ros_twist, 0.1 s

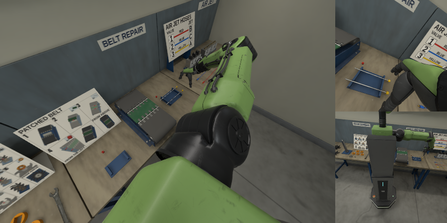R 349 -687 194, 3 9 -100, 94 -33 0, 96, tips 15 -12 123, 24 106 124, 6 106 125, -10 40 66. Base. Head -56 56. Camera 90 -59 778, 31 -46 -83, -83 -56 0

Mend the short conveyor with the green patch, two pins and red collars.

twist: {linear: {x: 0.000, y: 0.000, z: 0.000}, angular: {x: 0.00, y: 0.00, z: 0.00}}
gripper: {position: 0.096}
thumb: {thumb_x: 0.000, thumb_y: 0.000, thumb_z: 0.000}
index: {index_x: 0.000, index_y: 0.000, index_z: 0.000}
middle: {middle_x: 0.000, middle_y: 0.000, middle_z: 0.000}
ring: {ring_x: 0.000, ring_y: 0.000, ring_z: 0.000}
cmd_vel: {linear: {x: 0.000, y: 0.000}, angular: {z: 0.22}}
head: {pan: 0.00, tilt: 0.00}
